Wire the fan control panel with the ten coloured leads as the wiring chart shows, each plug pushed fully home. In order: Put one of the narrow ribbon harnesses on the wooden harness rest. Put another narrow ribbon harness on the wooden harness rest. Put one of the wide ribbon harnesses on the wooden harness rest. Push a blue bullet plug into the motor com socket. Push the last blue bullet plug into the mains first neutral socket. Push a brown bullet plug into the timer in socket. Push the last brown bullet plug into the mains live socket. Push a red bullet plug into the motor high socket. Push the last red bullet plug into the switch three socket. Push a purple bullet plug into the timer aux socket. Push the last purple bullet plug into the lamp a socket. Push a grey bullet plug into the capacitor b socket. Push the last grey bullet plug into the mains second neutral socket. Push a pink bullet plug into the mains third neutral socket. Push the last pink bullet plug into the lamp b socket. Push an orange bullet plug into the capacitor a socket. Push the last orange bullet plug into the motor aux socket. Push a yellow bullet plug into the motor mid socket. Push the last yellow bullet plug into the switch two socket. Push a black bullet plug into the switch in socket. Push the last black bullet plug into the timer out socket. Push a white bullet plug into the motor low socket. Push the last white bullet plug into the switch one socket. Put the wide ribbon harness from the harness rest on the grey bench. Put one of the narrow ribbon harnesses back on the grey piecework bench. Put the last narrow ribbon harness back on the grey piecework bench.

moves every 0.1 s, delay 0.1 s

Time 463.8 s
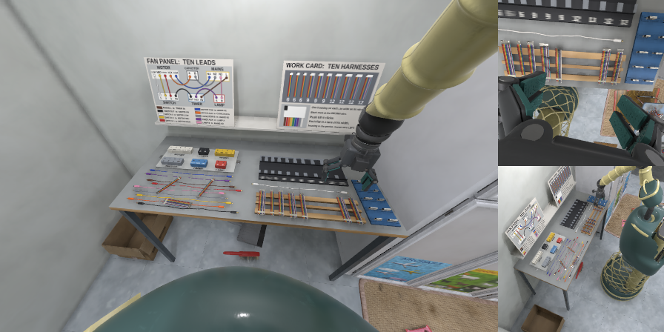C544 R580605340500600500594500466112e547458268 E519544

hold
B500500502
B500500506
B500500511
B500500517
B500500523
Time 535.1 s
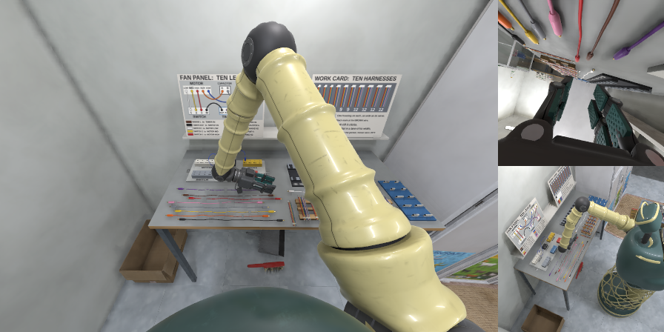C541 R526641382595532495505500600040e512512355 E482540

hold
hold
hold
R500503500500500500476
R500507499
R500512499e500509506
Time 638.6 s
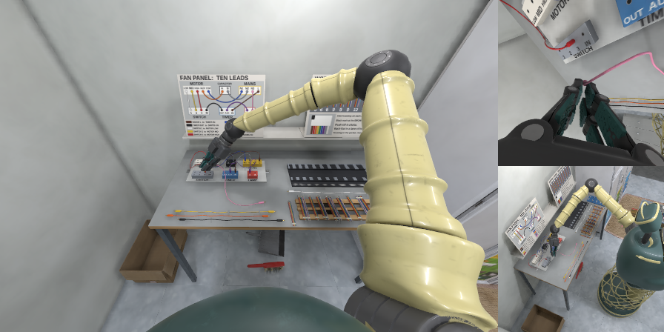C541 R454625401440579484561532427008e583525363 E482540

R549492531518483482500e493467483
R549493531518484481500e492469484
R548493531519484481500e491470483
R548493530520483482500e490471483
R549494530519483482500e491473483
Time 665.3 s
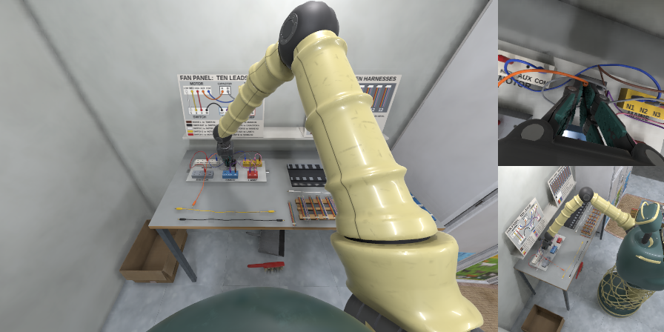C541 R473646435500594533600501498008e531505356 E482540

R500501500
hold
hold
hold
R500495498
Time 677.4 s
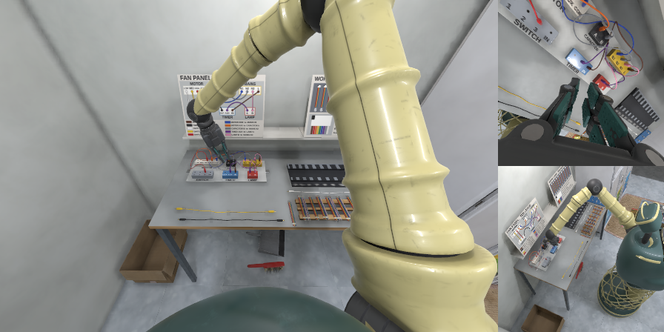C541 R475615401532595507584468543017e537488343 E482540

R541514467481482479500e496509508
R539514466481482479500e491510508
R538515466481482479500
R537516467480483480500
R537516468481483480500e483513508
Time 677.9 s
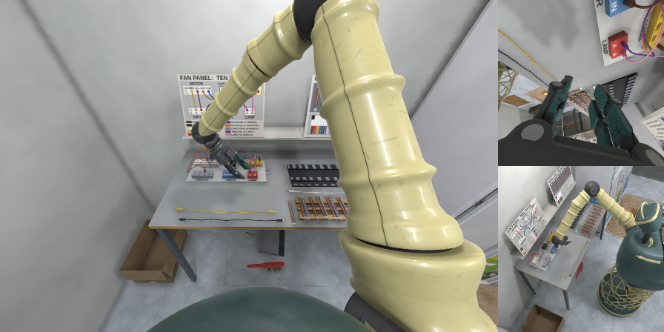C541 R497622383564576493550465579040e535492346 E482540

R537516468481482479500e481515508
R537517466481482479500e478517508
R536519466481483480500e475519509
R532523469483484482500e473523511
R528526474485486484500e473528512
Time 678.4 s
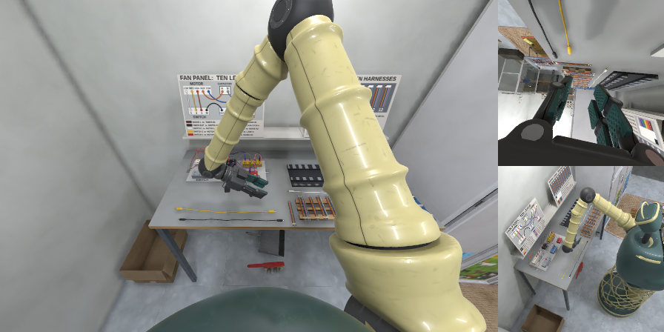C541 R518633364590543498508488599040e522503352 E482540

R520524482489490488500e478527511
R512520489494494493500e485522509
R505513494497497497500
R502507497
hold
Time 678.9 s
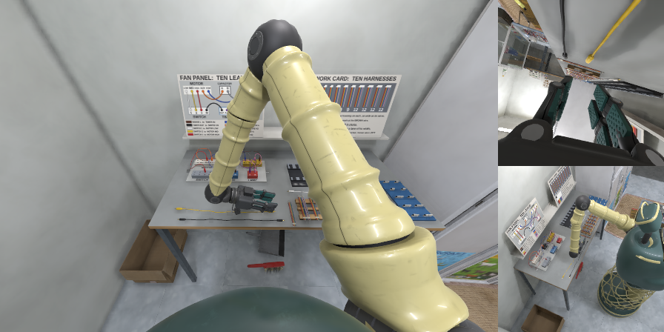C541 R524642358595532504496499600040e515512355 E482540

hold
hold
R499503500500501500480
R498507500500502499500
R498514500500503499500
R498518500500504499500
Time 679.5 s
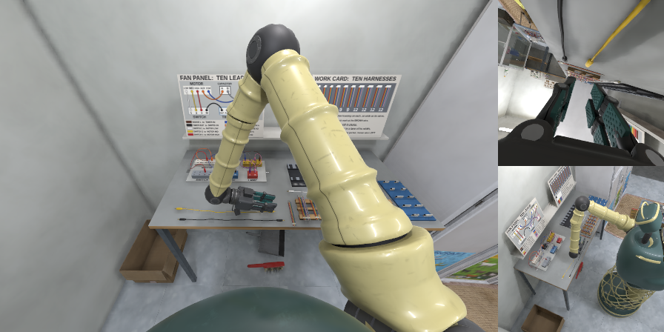C541 R524645358595531501499500600020e513516357 E482540

R499517500500503499500
R499514499e497515507
R499509499
R500505500500500500500
hold
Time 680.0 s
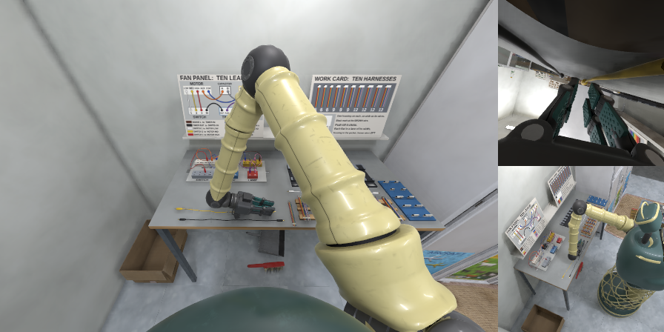C541 R523652358595530498502500600020e511522360 E482540

hold
R500501500500500500480
hold
hold
hold
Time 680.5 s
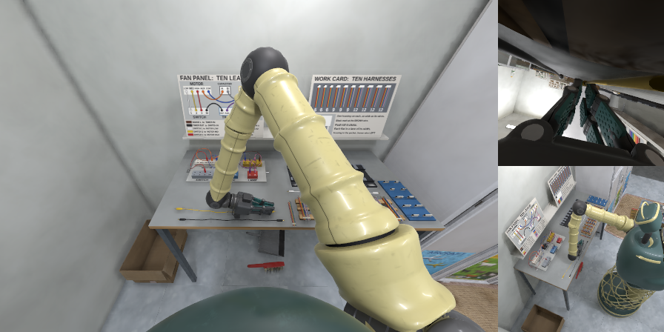C541 R523652358596529498502500600008e511523360 E482540

hold
hold
R499495500
R499487500
R498471501500501501500e512475491
R495459504502502502500e518465486
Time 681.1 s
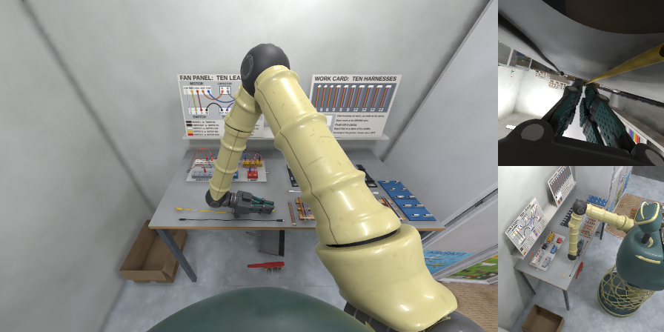C541 R523648358595530498502500600008e513517358 E482540

R487462512505505505500e518466486
R479471520509509508500e516474489
R468479530513513512500e516481492
R461485536516515515500e515487495
R458487539517516517500e514490497
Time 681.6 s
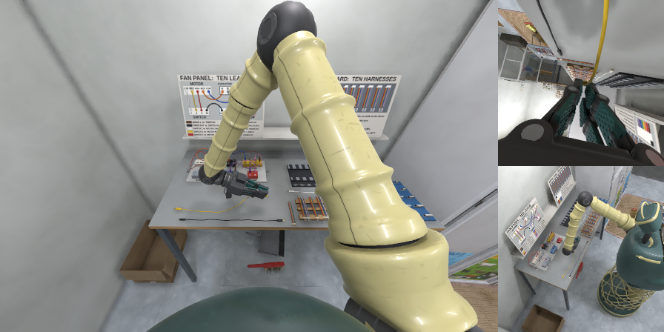C541 R513633367590543491516487598008e521505352 E482540

R457489539518517518500e512492498
R458490539519517518500e510494498
R457491538519517518500e508495498
R456491537518517519500e506496499
R456492537518516519500e504497499
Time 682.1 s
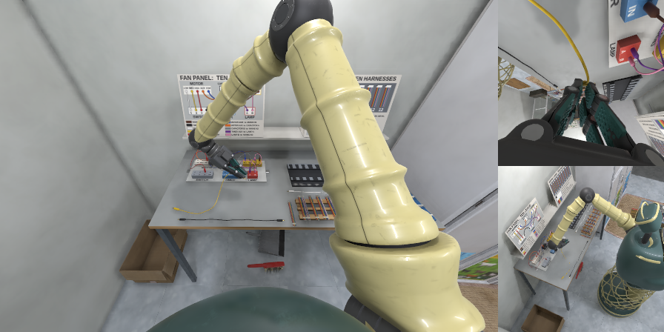C541 R490626388567573485553468579008e526501351 E482540

R456492537519516518500e502497498
R456493536519517518500e499498498
R454493536519517519500e497498498
R454493537519517519500e494499497
R453494538519517519500e490499496
